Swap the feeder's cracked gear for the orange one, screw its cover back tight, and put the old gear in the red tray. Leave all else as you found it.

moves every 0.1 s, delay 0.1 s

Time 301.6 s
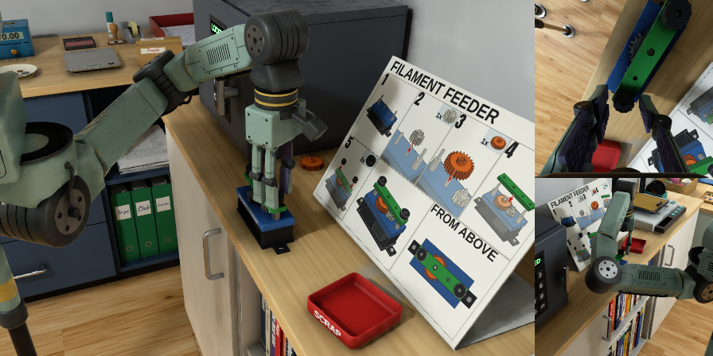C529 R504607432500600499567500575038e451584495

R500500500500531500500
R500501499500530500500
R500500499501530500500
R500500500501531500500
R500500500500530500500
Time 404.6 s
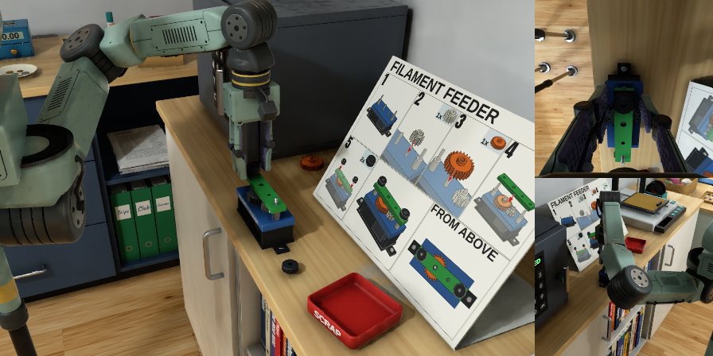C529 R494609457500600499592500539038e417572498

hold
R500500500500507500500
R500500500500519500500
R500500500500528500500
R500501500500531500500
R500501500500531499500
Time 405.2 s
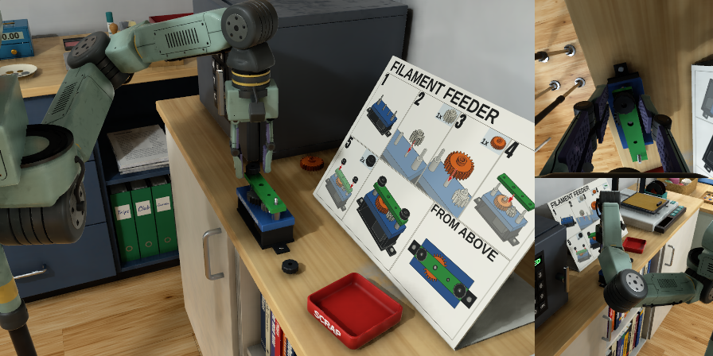C529 R494609457500600498600500510038e419576499

R500500500500531499500
R500500500500530500500
R500500500500531500500
R500500499500531500500
R500500500500531500500
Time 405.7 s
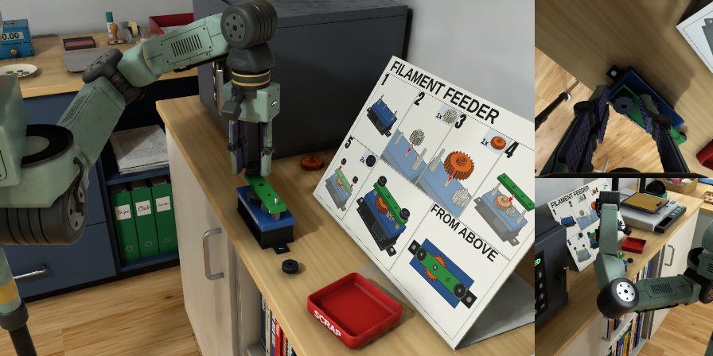C529 R494609457500600498588499453038e424585501

R500500500500530499500
R500501500500530499500
R500500500501531500500
R501500500501530500500
R500500500500531500500
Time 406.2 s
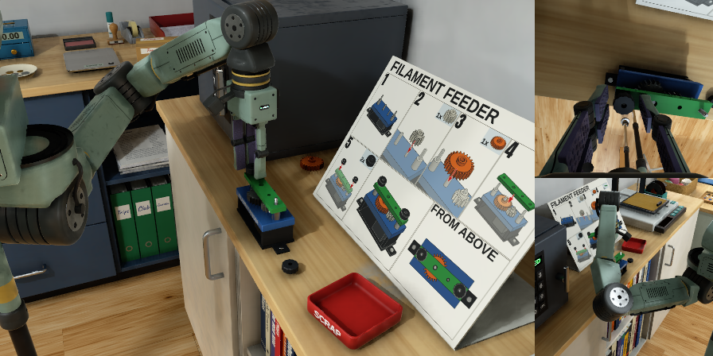C529 R494609457500600498548499412038e428592502

R500500500500531499500
R500500500500531499500
R500500500500530500500
R500500500500524500500
hold
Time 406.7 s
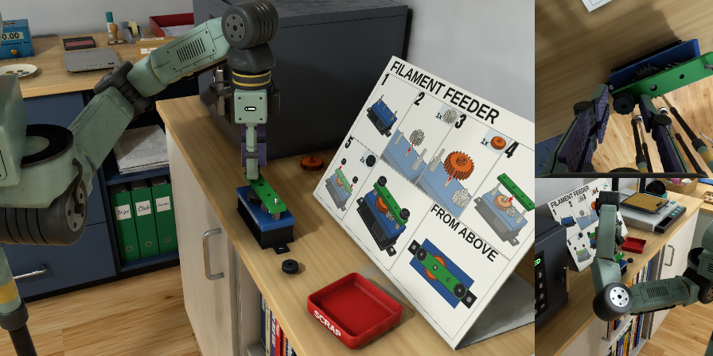C529 R494609457500600498493498400038e428591502

R499500499500503500500
hold
R500500500
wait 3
R500500500500500500462
hold
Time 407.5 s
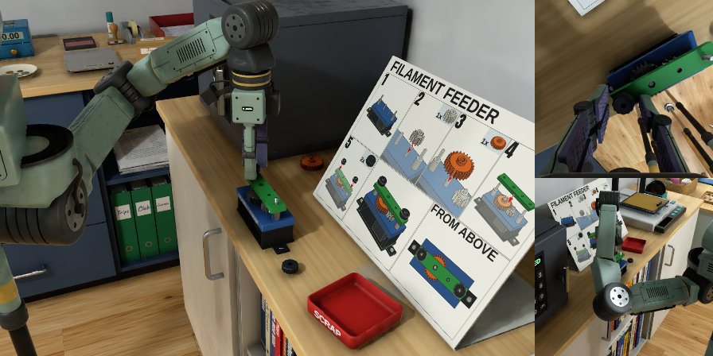C529 R494609457500600498487498401038e428591502

hold
hold
hold
hold
hold
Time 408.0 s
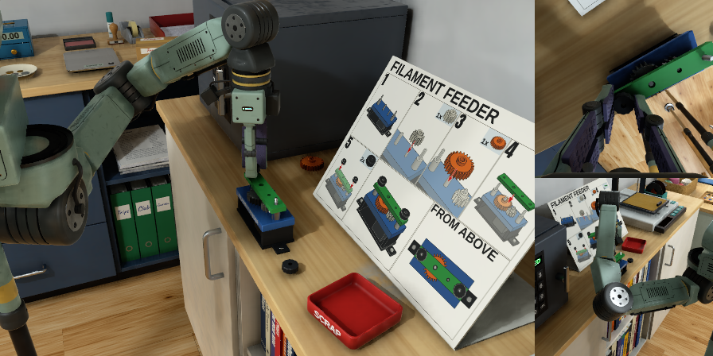C529 R494609457500600498487498401024e428591502

hold
hold
hold
hold
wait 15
R500500500500491500500
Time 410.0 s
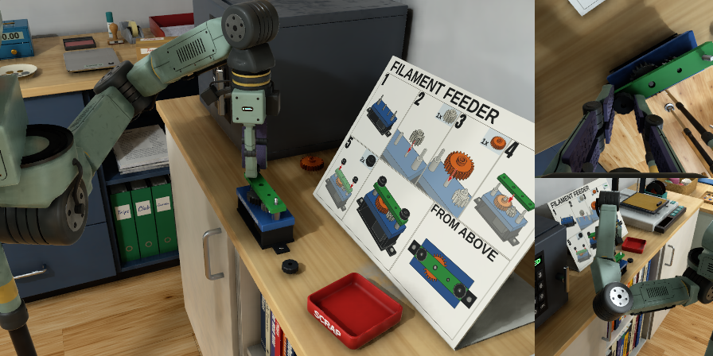C529 R494609457500600498487498401024e428591502

R500500500500477500500
R500500500500466500500
R500500500500463501500
R500500500500463501500
R500500500500464501500
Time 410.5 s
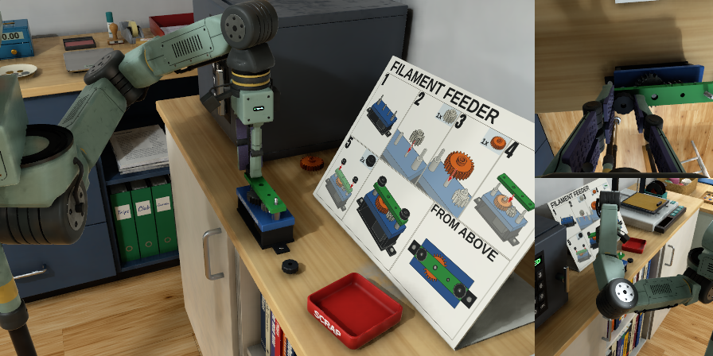C529 R494609457500600498537498407024e424586501

R500500501500463501500
R500500501500463501500
R500500500500463501500
R500500500500462501500
R500500500499462501500
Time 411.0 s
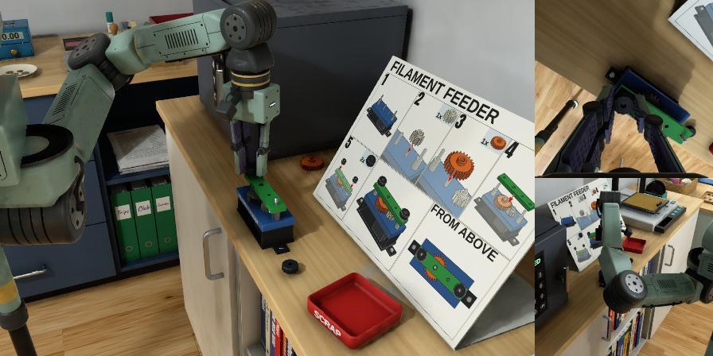C529 R494609457501600499588498452024e419577499

R500500500499463501500
R500500500500464502500
R500500500500500500500
hold
hold
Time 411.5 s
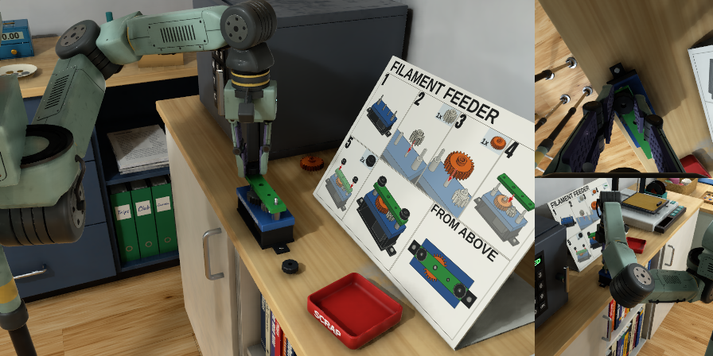C529 R494609457501600499599499487023e415570497

hold
hold
R500500500500500500514
hold
hold
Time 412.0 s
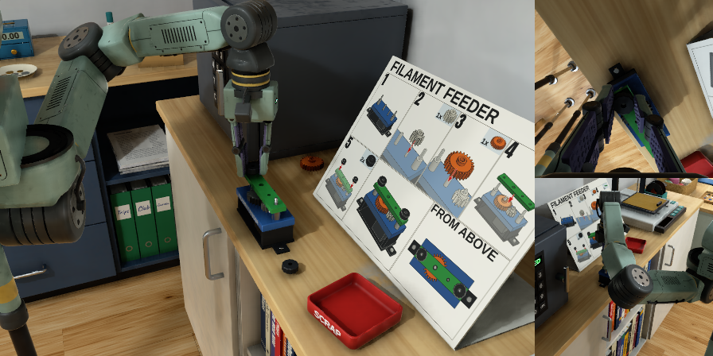C529 R494609457501600499599499486027e416572498

hold
hold
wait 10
Re508514505
Re515528509
Re518532509
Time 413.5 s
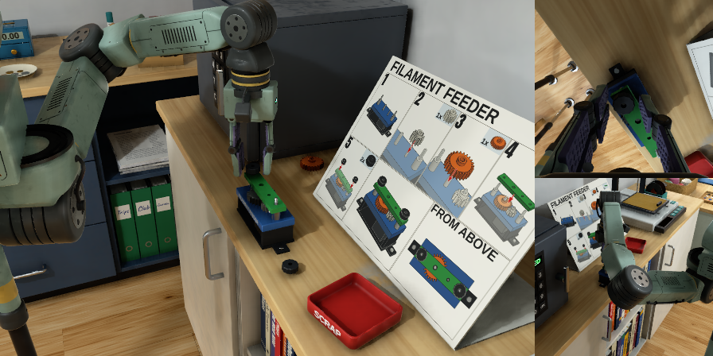C529 R494609457501600499599499485038e417574499

Re519531507
Re518527505
hold
hold
hold
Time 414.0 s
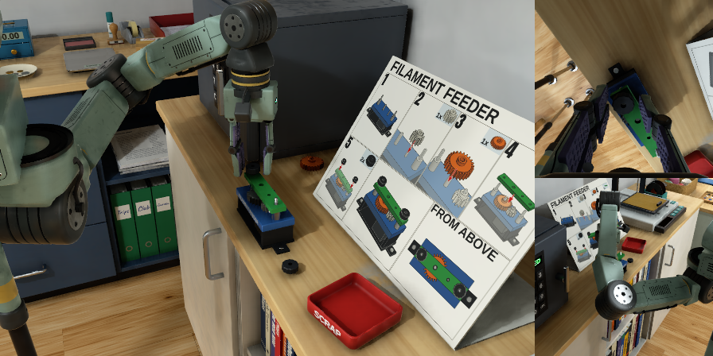C529 R494609457501600498599499485038e425588502

hold
Re497495499
R500499500
Re496492499
hold
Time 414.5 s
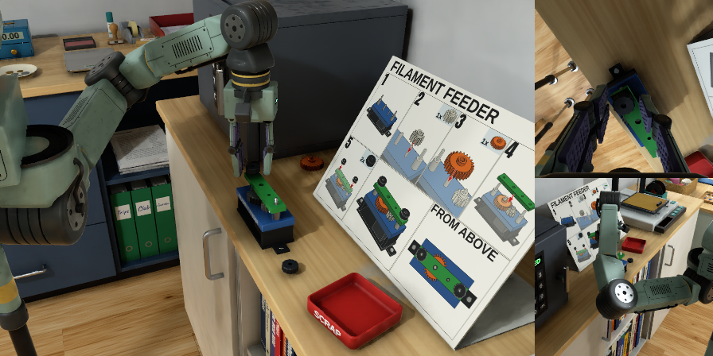C529 R494609457501600499599499486038e425586502

R500500499e495492499
hold
hold
R500500500500502500500
R500500500500510500500
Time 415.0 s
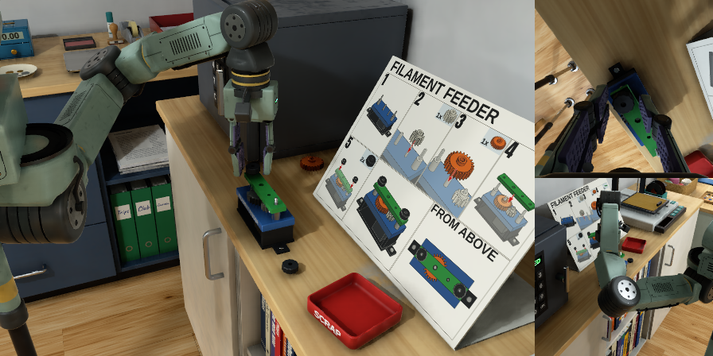C529 R494609457501600499599499485038e423583501

R500500500500518500500
R500500501500522500500
R500500501500524499500
R500500500500524499500
R500500500500524500500
